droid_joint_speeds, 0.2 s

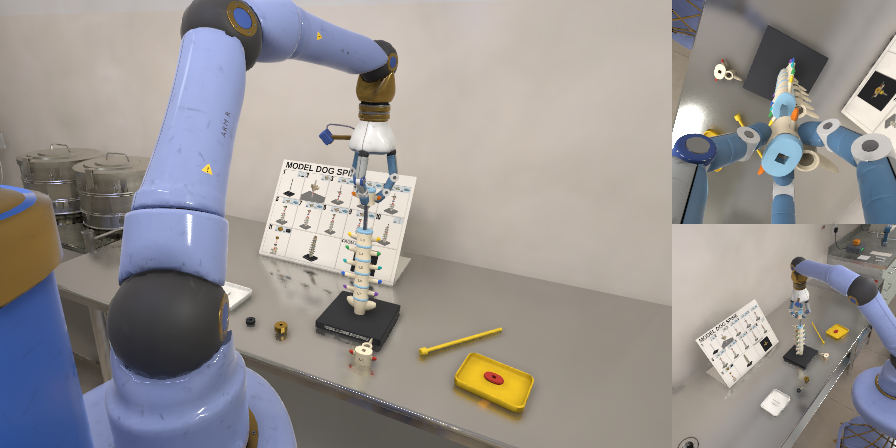R joints -9 33 -49 77 24 81 -16, 527 -185 293, 0 0 -100, 93 -38 0, 22, tips 0 -20 147, 18 10 146, -15 8 146. Torso joints 530. Base. Camera -270 -190 525, 93 8 -35, 10 -99 4

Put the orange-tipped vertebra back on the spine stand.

[0.00, 0.02, 0.01, 0.04, 0.01, -0.05, 0.00, 0.95, 0.000, 0.000, 0.000, 0.000, 0.000, 0.000, 0.000, 0.000, 0.000, 0.000, 0.000, 0.000, 0.00]
